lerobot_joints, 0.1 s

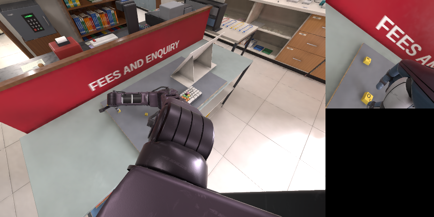R joints 16 50 -26 86 18 -65 67, 485 -411 55, 0 0 -100, 73 -69 0, 14, tips 13 20 104, 13 58 105, 5 37 62, -9 33 56, -18 33 50. Torso joints 715. Base. Head -72 54. Camera 72 -73 676, 18 -55 -81, -95 -30 0
{"j1.pos": 15.6, "j2.pos": 50.2, "j3.pos": -26.0, "j4.pos": 86.5, "j5.pos": 18.3, "j6.pos": -64.9, "j7.pos": 66.7, "grip.pos": 17, "thumb_x.pos": 12.7, "thumb_y.pos": 20.5, "thumb_z.pos": 104.5, "index_x.pos": 13.0, "index_y.pos": 57.6, "index_z.pos": 104.9, "middle_x.pos": 5.2, "middle_y.pos": 36.6, "middle_z.pos": 62.0, "ring_x.pos": -8.5, "ring_y.pos": 33.4, "ring_z.pos": 55.8, "little_x.pos": -18.1, "little_y.pos": 33.3, "little_z.pos": 49.9, "t1.pos": 714.5, "forward.pos": 0.0, "left.pos": 0.0, "turn_left.pos": 0.0, "pan.pos": -72.4, "tilt.pos": 54.3}

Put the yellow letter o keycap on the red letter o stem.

{"j1.pos": 15.7, "j2.pos": 49.7, "j3.pos": -26.3, "j4.pos": 84.7, "j5.pos": 18.2, "j6.pos": -63.1, "j7.pos": 66.0, "grip.pos": 18, "thumb_x.pos": 12.7, "thumb_y.pos": 20.2, "thumb_z.pos": 104.7, "index_x.pos": 12.8, "index_y.pos": 57.7, "index_z.pos": 104.9, "middle_x.pos": 5.2, "middle_y.pos": 36.5, "middle_z.pos": 62.1, "ring_x.pos": -8.6, "ring_y.pos": 33.3, "ring_z.pos": 55.7, "little_x.pos": -17.5, "little_y.pos": 33.4, "little_z.pos": 49.1, "t1.pos": 714.5, "forward.pos": 0.0, "left.pos": -0.1, "turn_left.pos": 0.0, "pan.pos": -72.4, "tilt.pos": 54.4}
